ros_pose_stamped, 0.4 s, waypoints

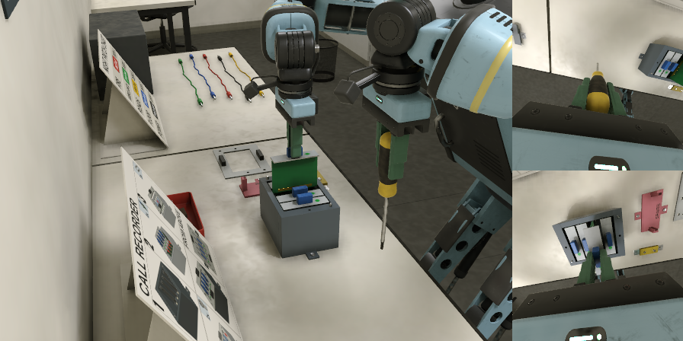R 479 -7 195, 0 0 -100, 1 -100 0, 11. L 436 313 312, -1 0 -100, 1 -100 0, 29. Base. Camera 794 965 702, -20 -85 -48, -97 25 -4
right_pose: {position: {x: 0.4793, y: -0.0072, z: 0.1948}, orientation: {x: 1.000, y: 0.004, z: 0.001, w: 0.001}}
right_gripper: {position: 0.0110}
left_pose: {position: {x: 0.4355, y: 0.3128, z: 0.3121}, orientation: {x: 1.000, y: 0.005, z: -0.003, w: 0.000}}
left_gripper: {position: 0.0288}
base: {forward: 0.0000, left: 0.0000, turn_left: 0.000}

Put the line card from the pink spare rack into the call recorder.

right_pose: {position: {x: 0.4789, y: -0.0070, z: 0.1888}, orientation: {x: 1.000, y: 0.004, z: 0.001, w: 0.001}}
right_gripper: {position: 0.0000}
left_pose: {position: {x: 0.4354, y: 0.3128, z: 0.3125}, orientation: {x: 1.000, y: 0.005, z: -0.003, w: 0.000}}
left_gripper: {position: 0.0000}
base: {forward: 0.0001, left: 0.0000, turn_left: 0.000}
